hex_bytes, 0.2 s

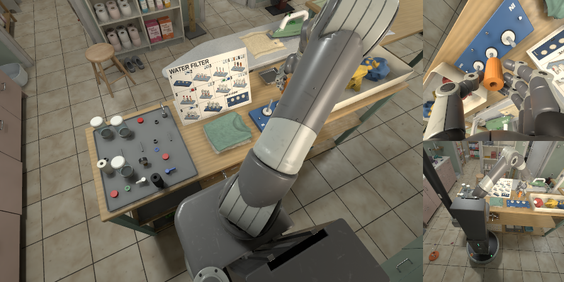R 370 675 705, 6 99 16, -92 0 38, 39, tips 0 -31 176, 30 28 178, 0 30 178, -30 27 178. Base. Head -26 60. Camera 895, 0 87 50, 100 0 0

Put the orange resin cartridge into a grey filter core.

5FB65484B8087F77FBD8E800800800800800800800800800800800800800800800800800
